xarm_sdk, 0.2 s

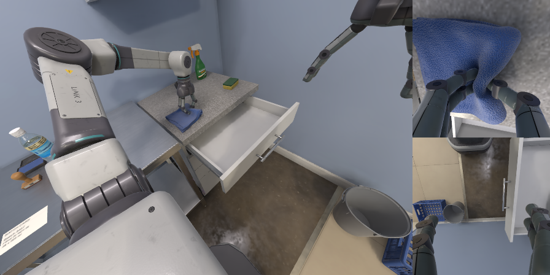R 558 97 1151, 0 0 -100, 0 100 0, 126, tips 0 -75 146, 12 74 147, -12 74 147. L 467 639 905, -15 0 -99, 99 1 -15, 7, tips 0 13 145, 12 -11 146, -12 -11 146. Camera 185 75 1320, 36 59 -72, 73 -66 -18
right.set_servo_cartesian([557.7, 97.4, 1150.7, -179.8, -0.2, -179.9])
right.set_gripper_position(850)
right.move_thumb(0.0, -74.9, 145.6)
right.move_index(11.5, 73.6, 146.7)
right.move_middle(-11.5, 73.6, 146.7)
left.set_servo_cartesian([467.2, 638.7, 905.3, -171.5, -0.2, 90.6])
left.set_gripper_position(48)
left.move_thumb(0.0, 13.2, 145.1)
left.move_index(11.5, -10.7, 146.4)
left.move_middle(-11.5, -11.4, 146.2)

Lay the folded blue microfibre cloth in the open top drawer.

right.set_servo_cartesian([557.2, 97.1, 1151.2, -179.9, -0.1, -180.0])
left.set_servo_cartesian([449.9, 638.4, 940.1, -174.3, -0.3, 90.6])
left.set_gripper_position(2)
left.move_thumb(0.0, -12.6, 130.1)
left.move_index(11.5, 9.9, 136.1)
left.move_middle(-11.5, 9.2, 135.9)
